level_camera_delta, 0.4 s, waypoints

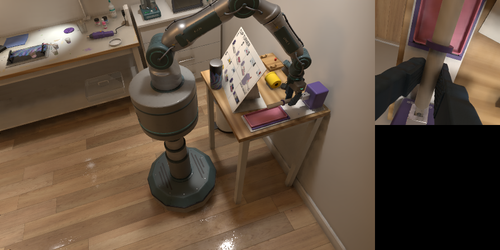R 430 923 929, -1 100 -1, -29 1 96, 18. Base. Camera 1843, -7 75 66, 100 10 0

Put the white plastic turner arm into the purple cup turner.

R511500503499500499482 B500500500
